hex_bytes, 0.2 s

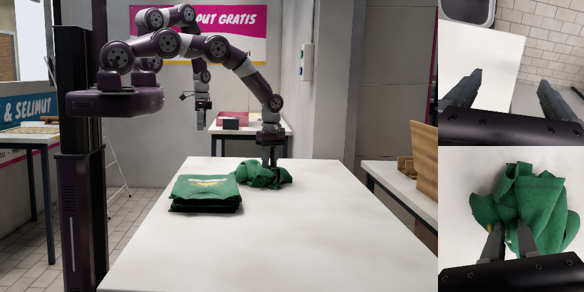R 185 333 1447, -1 100 0, -90 -1 -44, 24. L -77 252 1865, 0 100 0, 7 0 100, 94. Base. Camera 400, 0 18 98, 100 -1 0

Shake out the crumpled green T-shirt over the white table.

81181A8167FA808800D8E800800800800800800000800800800
